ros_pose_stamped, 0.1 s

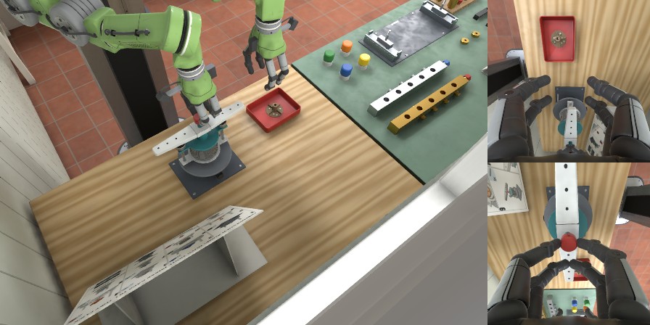R 513 16 239, 0 9 -100, -100 0 0, 20, tips 19 -18 146, 18 19 146, -18 8 143, -18 -6 143. L 505 212 250, 0 0 -100, 100 0 0, 55, tips 18 36 147, 18 -36 146, -18 -36 146, -18 35 146. Base. Camera 1019 -218 901, -43 30 -85, 58 82 0
right_pose: {position: {x: 0.5133, y: 0.0159, z: 0.2386}, orientation: {x: -0.707, y: 0.706, z: 0.032, w: 0.032}}
right_gripper: {position: 0.0203}
right_thumb: {thumb_x: 0.0186, thumb_y: -0.0177, thumb_z: 0.1462}
right_index: {index_x: 0.0184, index_y: 0.0186, index_z: 0.1462}
right_middle: {middle_x: -0.0184, middle_y: 0.0076, middle_z: 0.1428}
right_ring: {ring_x: -0.0184, ring_y: -0.0063, ring_z: 0.1428}
left_pose: {position: {x: 0.5045, y: 0.2121, z: 0.2504}, orientation: {x: 0.708, y: 0.706, z: 0.001, w: 0.001}}
left_gripper: {position: 0.0555}
left_thumb: {thumb_x: 0.0182, thumb_y: 0.0356, thumb_z: 0.1466}
left_index: {index_x: 0.0184, index_y: -0.0359, index_z: 0.1462}
left_middle: {middle_x: -0.0184, middle_y: -0.0357, middle_z: 0.1462}
left_ring: {ring_x: -0.0184, ring_y: 0.0355, ring_z: 0.1464}
base: {forward: 0.0000, left: 0.0000, turn_left: 0.000}

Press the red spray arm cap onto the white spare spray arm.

right_pose: {position: {x: 0.5147, y: 0.0162, z: 0.2341}, orientation: {x: -0.707, y: 0.706, z: 0.026, w: 0.025}}
right_gripper: {position: 0.0055}
right_thumb: {thumb_x: 0.0185, thumb_y: -0.0097, thumb_z: 0.1433}
right_index: {index_x: 0.0184, index_y: 0.0062, index_z: 0.1414}
right_middle: {middle_x: -0.0184, middle_y: 0.0066, middle_z: 0.1416}
right_ring: {ring_x: -0.0184, ring_y: -0.0047, ring_z: 0.1422}
left_pose: {position: {x: 0.5045, y: 0.2122, z: 0.2504}, orientation: {x: 0.708, y: 0.706, z: 0.001, w: 0.001}}
left_gripper: {position: 0.0559}
left_index: {index_x: 0.0184, index_y: -0.0360, index_z: 0.1463}
left_middle: {middle_x: -0.0184, middle_y: -0.0359, middle_z: 0.1463}
base: {forward: -0.0001, left: 0.0000, turn_left: 0.000}
